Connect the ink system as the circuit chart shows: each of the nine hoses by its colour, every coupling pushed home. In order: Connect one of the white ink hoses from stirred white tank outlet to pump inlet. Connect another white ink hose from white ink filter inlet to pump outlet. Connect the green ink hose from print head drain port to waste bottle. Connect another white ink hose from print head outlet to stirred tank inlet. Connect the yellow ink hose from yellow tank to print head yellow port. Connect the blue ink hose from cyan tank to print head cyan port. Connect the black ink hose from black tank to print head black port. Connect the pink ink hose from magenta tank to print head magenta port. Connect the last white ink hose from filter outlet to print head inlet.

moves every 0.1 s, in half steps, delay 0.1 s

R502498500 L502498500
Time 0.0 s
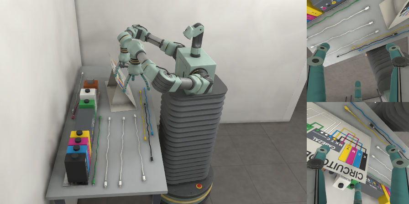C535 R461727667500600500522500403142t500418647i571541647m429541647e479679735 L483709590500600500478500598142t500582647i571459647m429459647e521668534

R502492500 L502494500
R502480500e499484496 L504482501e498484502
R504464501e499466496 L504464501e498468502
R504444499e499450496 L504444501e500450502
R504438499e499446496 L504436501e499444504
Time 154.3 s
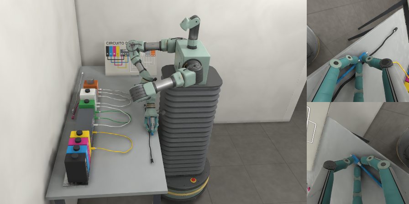C535 R496795721493576564508565424021t500480647i516507646m484507646e472709733 L511796592507577436509436424009t500520647i509499644m492499643e490712575

hold
Ri489496494m511495494
Ri492500497m508500497
Ri491500497m509500497
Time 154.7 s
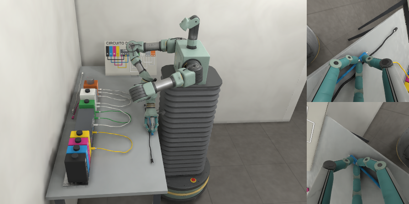C535 R496796721493576564508564424010t500479647i509501643m491501643e473710733 L511796592507577436509436424009t500520647i509499644m492499643e490712575

Ri490499496m510499496
hold
hold
Rm510498496
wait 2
R502478500 L502480502
R504454496 L502454504
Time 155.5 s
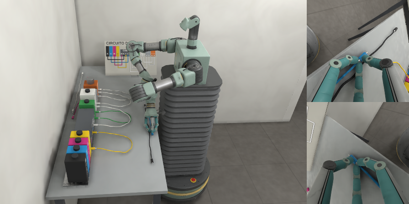C535 R496795721493576564508564424010t500479647i509501644m491501644e473710733 L511795592507577436509436424009t500520647i509498644m492499643e490712575

R502418494i489498495m510497495e492428499 L502418506i489500496m513504493
R502396494i488497494m512496494e494410500 L502394506i488502495m514505492
R502392496i487496493m513495493 L504390504i487503494
R504408498i486496493m514495493 L504406502i486503493m515505491
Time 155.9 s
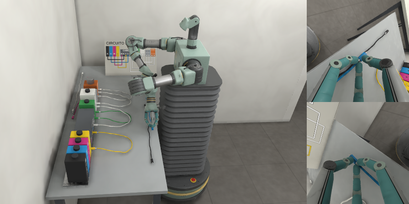C535 R496781720493577564508564424009t500479647i509500644m492500644e471696732 L511781593507577436509436424009t500520647i509499644m492499643e488697576

R504440500 L504440500e503444492
Ri485497493 L502470498i485503493e505478492
R502490500
L500496500
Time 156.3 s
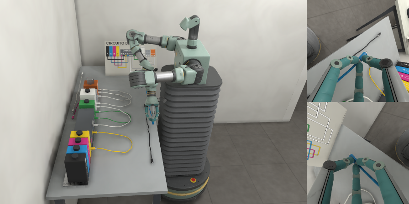C535 R496773720493577564508564424009t500479647i509499644m492499644e472688732 L511773593508577436509436424008t500520647i509500644m492500643e488690575

hold
hold
hold
hold
B500505500
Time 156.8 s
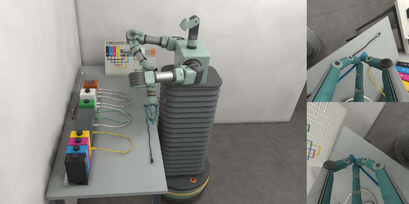C535 R496773720493577564508564424009t500479647i509499644m492499644e472688732 L511773593508576436509436424008t500520647i508500644m492501643e488690575

B500515500
B500528500
B500539500
B499548500
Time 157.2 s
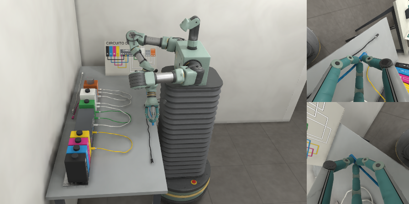C535 R497774712493577564508564424009t500479647i509499644m492499644e473688721 L512773584508576436509435424008t500520647i508500644m492501643e489690565

B499556499
B499562499
B500564499
B499564500
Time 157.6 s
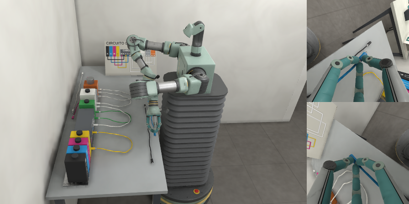C535 R500773686493576564508564424009t500479647i509499644m492499644e476688698 L515773559507576436509436424008t500520647i508500644m492501643e492690541

B499562500
B499558500
B500551499
B500543500
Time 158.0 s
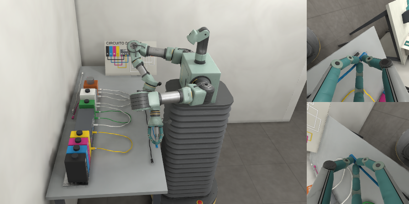C535 R503773662493576564508565424009t500479647i509499644m492499644e478688674 L517773534507577436509436424008t500520647i508500644m492501643e494690518

B500532500
B500520500
hold
hold
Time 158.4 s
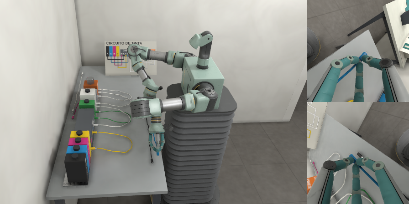C535 R504773652493576564508565424009t500479647i509499644m492499644e479688665 L518773525507577436509436424008t500520647i508500644m492501643e495690509

hold
hold
hold
hold
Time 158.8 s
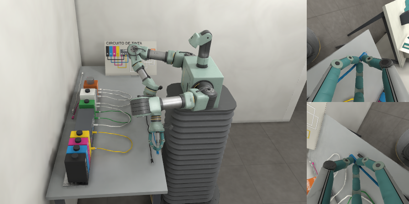C535 R504773654494577564508564424009t500479647i509499644m492499644e479688665 L518773527507576436509435424008t500520647i508500644m492501643e495690509

hold
hold
hold
R500498500500498500500 L500498502500502500500
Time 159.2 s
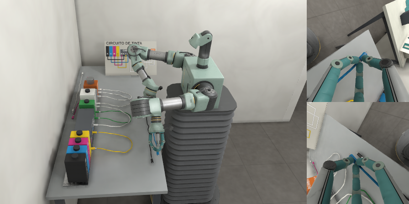C535 R504773653493576564508564424009t500479647i509499644m492499644e479688665 L518773526507576436509436424008t500520647i508500644m492501643e495690508

R487500491500490500500 L485500491500510500500
R471502478500480500500 L465502480500520500500
R452504465500468500500 L446504468500532500500
R443504454500460500500 L436504464500540500500
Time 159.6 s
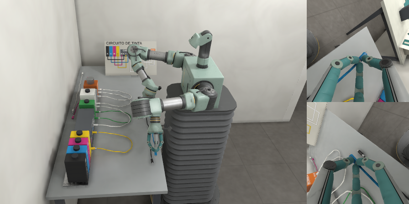C535 R499774650488577563515564425009t500479647i509499644m492499644e479689663 L513774523502577436501436423008t500520647i508500644m492501643e496690505

R435506449500456500500e497518482 L432506463500544500500e528522440
R433506447500454500500e497524488 L434506465500546502500
R431506447500454500500 L436504467500546502500
R432502445500454502500 L436502471500548502500
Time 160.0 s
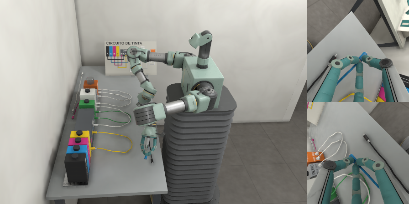C535 R487775641472577558535564432009t500479647i509499644m492499644e478691659 L501775517485577438481436426008t500520647i508500644m492501643e502694495

R434502443500454502500 L434502473500548500500
R434500441498454502500 L432502473500546500500
R436498439498456500500e501538512 L430500473500546502500e537528452
R436498437498456500500 L430498475500546502500e563542434
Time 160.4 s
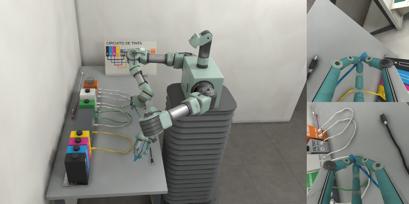C535 R475776631457577548551564443009t500479647i509499644m492499644e478695659 L488776512469577444462436433008t500520647i508500644m492501643e510699483

R434498435500454500500 L427496481500548502500e564546438
R432498435500454502500 L427494481500546502500e566544438
R434498433500454502500 L427494483500546502500e555524452
R437498431498454502500 L427496485500548502500e545510465
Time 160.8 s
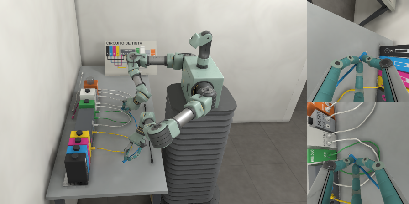C535 R463776619446577535565564459009t500479647i509499644m492499644e479704660 L475776509455577454446436446008t500520647i508500644m492501643e520705474

R437500427498454502500 L426498491500548500500e538506471
R435504425498454502500 L426502493500548500500e530502478
R435510423498454500500 L426510497502548500500e523502484
R435518421498454500500 L424518497502548502500i485503493m516504491
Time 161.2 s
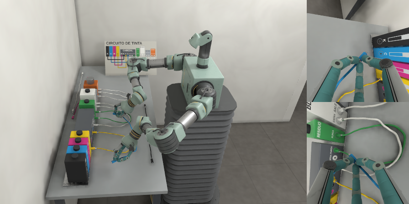C535 R451777605439577520573564477009t500479647i508499644m492499644e480712661 L462777507444577468433436463008t500520647i508500644m492501643e526705469

R438524417498454500500 L424526499502548502500
R436528415498454502500 L426530501502546502500i485504492m516505491
R436528415498454502500 L425530505502544500500
R437528421498458502500 L427528507502542500500i485503492
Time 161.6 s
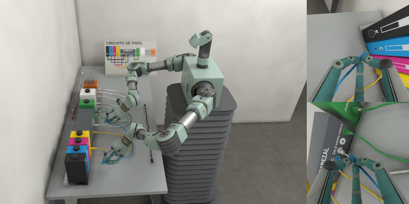C535 R440782591436577504577564497009t500479647i508499644m492499644e481719657 L448782507438577484425436482008t500520647i508502644m492503643e527706469

R442518442498468502500i485497492m514496492 L433518505502530500500
R450510466i485496492m515496492 L446510502502518500500
R469502486m515495492 L466502504
Ri485496492 L486498503
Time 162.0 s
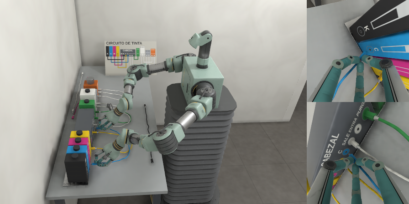C535 R430785582436577494576564508009t500479647i508497644m492497644e481720652 L437785507436577494423436492008t500520647i508502644m492503643e524706471

L498496504500500502500
Ri484496492
R504498502
hold
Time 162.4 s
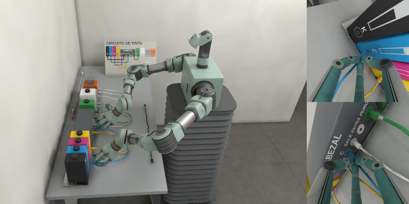C535 R430785582436576494576564507010t500479647i508496644m492496644e481720652 L437785507436576494424435493008t500520647i508502644m492503643e523707471

hold
hold
L504496504
R504496504
hold
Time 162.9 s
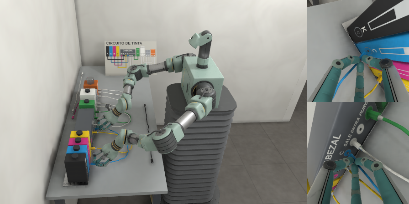C535 R430785582436577494576564507010t500479647i508496645m492496644e481720653 L437785508436576494424435492008t500520647i508502644m492503643e523707471

hold
hold
R498496502 L498496502
R494494500 L492496501
R490494499 L486496501
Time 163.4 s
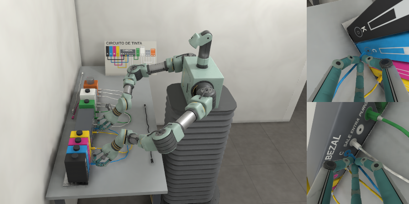C535 R429785582436577494576564507010t500479647i508496644m492496644e481720653 L437785508436576494424435492008t500520647i508502644m492503643e523707472

R488494499 L484496501
L490496499
hold
hold
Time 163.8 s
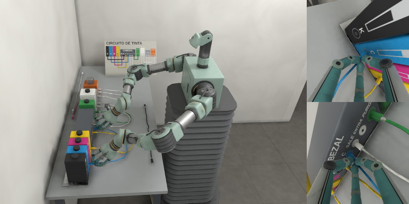C535 R428784582436577494576564507009t500479647i507496644m492496644e481720652 L435785507436577494424436492008t500520647i508501645m493503643e522707472

Ri485496492m515496492
Ri484495491m516496491
R496498504m516495491 L494496502
R490500505499500508500 L490496499497500508500
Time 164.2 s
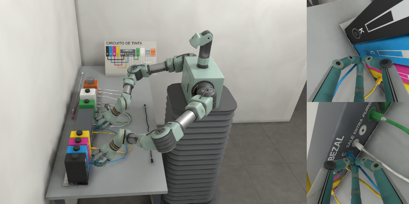C535 R428784582436577494576564507010t500479647i507496644m492496644e481720652 L435785507436577494424436492008t500519647i508501645m493502643e522707473

R484502505499500514500i484495491m516495491 L484498499497500514500
R477504506499500518500i484494491 L480498499499500518500
R474502504499500516500 L476498498499500516500
R474500504499500512500 L476496496
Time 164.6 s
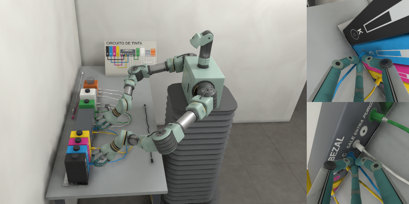C535 R427785582431572493571570507009t500480647i507496645m492496644e481722652 L434785507430572494429430493007t500519647i508500645m493501643e523710472

hold
Li484506491m515506490
hold
Lm516507490
R484498505t500503499i499504498m500506499 L488496499i501496499m499496500
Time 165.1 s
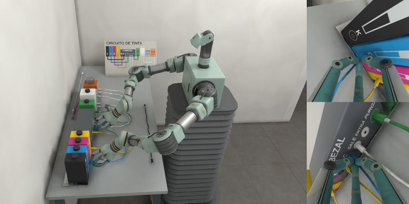C535 R426785582429570493570571507008t500480647i507497645m492497645e482722652 L433785507429571494430429493007t500519647i508498645m493500643e523710473

R498496506t500501500i514513501m487513502 L500494500i512489502m487488504
R514490507500502500500i516515501m485515502 L516488501i513488502m485486504
R534470508500500494500t500499500i516516501m486515502 L536468504500500494500i513490502m486487504
R548440505501500488500i509510501m493511501 L550438507501500490500i504498500m496496501
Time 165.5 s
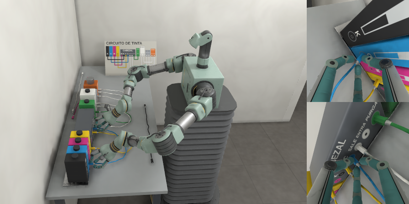C535 R426784583430571493570571507025t500481647i518509645m481510646e481722653 L434784507430571493429429493028t500519647i519487647m480488647e524710471

R554418506501500486500 L551416510501500486500i498502500m502502500
R548418505501500486500i498498501m503499500 L547422509501500486500m504504499
R530444504i495496501m505495500 L530446506501500488500
R512472505i495495500m505494500
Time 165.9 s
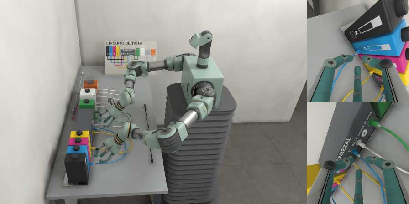C535 R435771583435576493575565508030t500480647i521513647m480514647e479713656 L442771508435576494425435492025t500520647i518489647m482489647e528700467

Li499501500
R500498502500500498500 Li500501500
Ri499499500
hold
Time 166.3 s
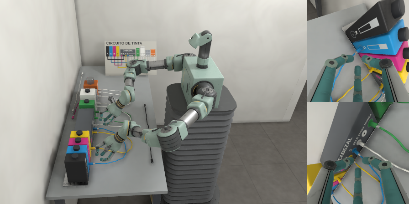C535 R435771583436577493576564508024t500480647i518510646m483510647e479712656 L442771508436577494423436492024t500520647i517490647m482490647e528699467

hold
hold
hold
L500496502
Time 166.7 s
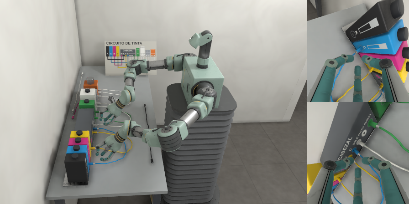C535 R435771583436577493576564508024t500480647i517510647m483510647e479712656 L442771508436577494424436492024t500520647i517490647m482490647e528699467

hold
hold
hold
R520494527500514500500e500494506 L524496506500486500500
R538494555500528500500e499488514 L543494509500472500500
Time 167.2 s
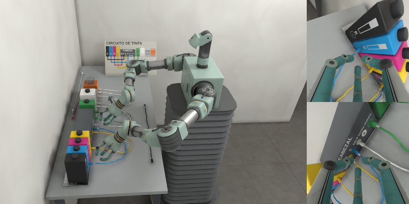C535 R435771583436577493576564508024t500480647i517510647m483510647e479712656 L442771508436577494424436492024t500520647i517490647m482490647e528699467

R555492580500540500500 L563492514500460500500
R564492589500546500500 L571490519498454502500
R568490591500548500500 L575490521498452500500e471498520
R568492591502550500500 L575492523498452500500e462496527
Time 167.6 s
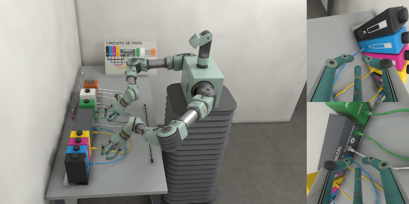C535 R444770596436577508576564490024t500480647i517510647m483510647e479709661 L452770510439577480428436475024t500520647i517490647m482490647e526700469

R568494587502550500500 L573494521500450500500e455494535
R566494585502550500500 L573496523500450500500
R568496583502550500500 L572498525500450500500
R568496583500550500500 L574498529498450498500
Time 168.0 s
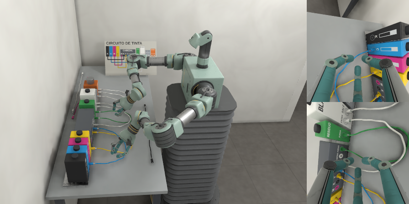C535 R456769613442576527569564467024t500480647i517510647m483510647e479701662 L466769513448577462439436453024t500520647i517490647m482490647e519699474

R569496581500550498500 L574498531498450498500
R569498581500550498500 L576498533498450498500
R569498577502550498500 L574496535498450498500
R569500573502552500500 L574496537498450498500
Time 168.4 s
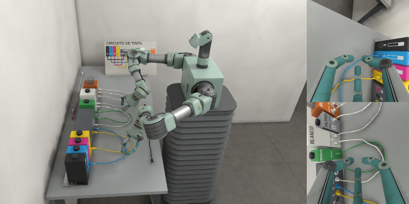C535 R466769625451577541559564450024t500480647i517510647m483510647e478692662 L477770517460577450453436439024t500520647i517490647m482490647e508694485

R569498571502552500500 L573496539498450498500
R571498571500550498500 L573498539500448500500
R569502569500550498500e505486516 L573502541500448500500
R570508567500550498500e504498522 L571508543500448500500
